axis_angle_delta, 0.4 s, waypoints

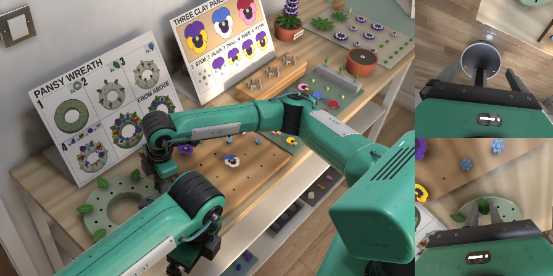R 606 -201 64, 0 1 -100, -90 44 0, 25. L 359 22 232, -1 0 -100, 0 -100 0, 110. Base. Camera 144 382 1019, 34 -60 -72, -85 -53 4

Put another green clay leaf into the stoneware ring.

right position: 0.0 -0.3 -0.9; gripper: 0.0
left position: 0.0 0.0 0.0
base: 0.0 0.0 0.0
